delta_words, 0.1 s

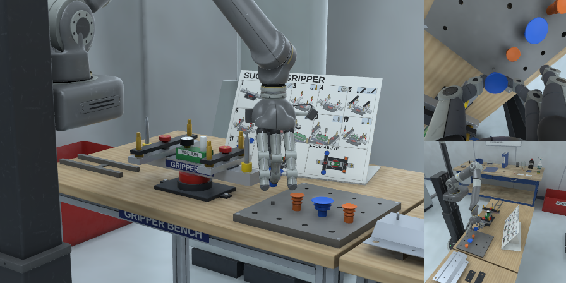R 139 460 1586, 0 100 -7, 4 -7 -100, 27, tips 0 -26 174, 30 100 174, 0 24 177, -30 99 174. Base. Camera 555, 0 24 97, 100 1 0

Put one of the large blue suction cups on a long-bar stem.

R left 6 up 55 away 10 tipaway 0 close 14t500529487i500497501m500458479r500497501 B500500500
